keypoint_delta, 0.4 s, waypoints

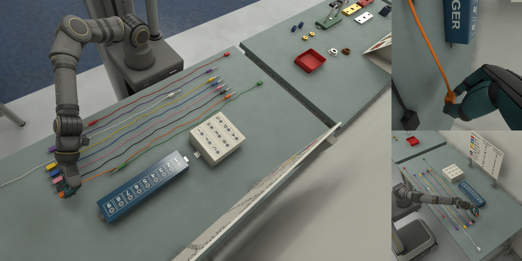R -347 695 139, -54 71 -45, 64 0 -77, 5, tips 12 27 105, 14 52 106, 5 37 53. Base. Camera 747, 8 87 48, 100 -10 0

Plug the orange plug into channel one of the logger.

R547366533545545549534544553t502513496i502487496m500501499 B500500500
